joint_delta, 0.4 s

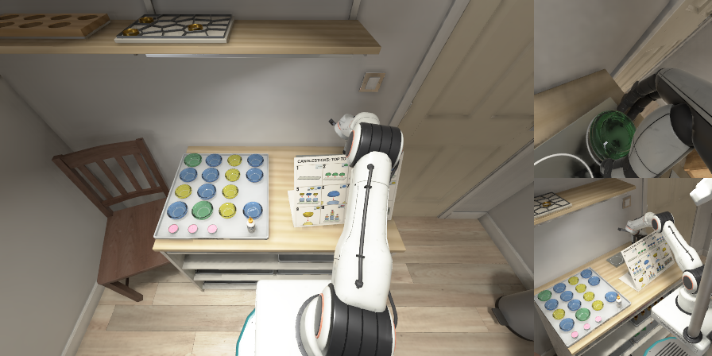R joints 14 59 67 -61 47 74, 795 -285 40, 0 -1 -100, 40 -92 1, 80, tips 21 15 176, 34 117 178, 9 115 178, -14 61 80, -31 60 72. Torso joints 586. Base. Head 0 50. Camera 20 155 828, 64 0 -77, 0 -100 0

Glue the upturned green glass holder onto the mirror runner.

R499495510496495507485t501513499i499493499m500495499r499500499l501500500 B500500500
